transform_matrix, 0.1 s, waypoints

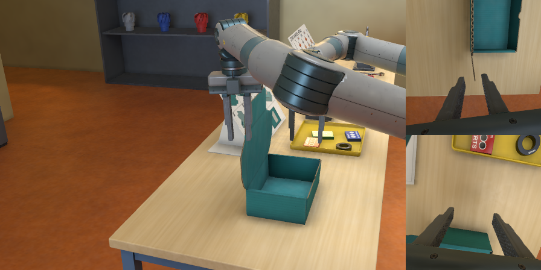R 501 -181 893, 0 0 -100, -100 -1 0, 80. L 611 202 1046, -5 0 -100, -99 -13 5, 35. Base. Camera 282 1271 1511, 35 -86 -38, -93 -35 -5
right matrix: 0.011 -1.000 0.002 0.501 -1.000 -0.011 0.001 -0.181 -0.001 -0.002 -1.000 0.893; gripper: 0.080
left matrix: 0.135 -0.989 -0.053 0.611 -0.991 -0.135 0.003 0.202 -0.010 0.053 -0.999 1.046; gripper: 0.035
base: 0.000 0.000 0.000

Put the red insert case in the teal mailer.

right matrix: -0.010 -1.000 0.002 0.509 -1.000 0.010 0.001 -0.285 -0.001 -0.002 -1.000 0.883
left matrix: 0.137 -0.989 -0.054 0.611 -0.991 -0.137 0.005 0.203 -0.013 0.053 -0.999 1.046
